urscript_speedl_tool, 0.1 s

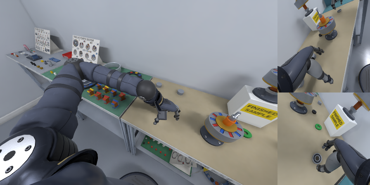R 715 459 52, -3 100 -1, -27 0 96, 64, tips 15 7 124, 24 87 126, 6 86 125, -10 40 66, -21 39 60. L 135 419 248, 3 100 -9, -96 0 -26, 96, tips 15 10 124, 24 -104 125, 6 -104 125, -10 -40 66, -21 -39 60. Base. Camera 522, 0 69 73, 100 0 0

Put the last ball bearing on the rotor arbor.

speedl(in_tool([0.004, 0.001, 0.030, 0.00, 0.00, 0.00]), a=5) # right
rq_move(85) # right
set_thumb([0.000, 0.000, 0.000]) # right
set_index([0.000, 0.000, 0.000]) # right
set_middle([0.000, 0.000, 0.000]) # right
set_ring([0.000, 0.000, 0.000]) # right
set_little([0.000, 0.000, 0.000]) # right
speedl(in_tool([0.000, 0.000, 0.000, 0.00, 0.00, 0.00]), a=5) # left
rq_move(0) # left
set_thumb([0.000, 0.000, 0.000]) # left
set_index([0.000, 0.000, 0.000]) # left
set_middle([0.000, 0.000, 0.000]) # left
set_ring([0.000, 0.000, 0.000]) # left
set_little([0.000, 0.000, 0.000]) # left
set_base([0.000, 0.000, 0.00])
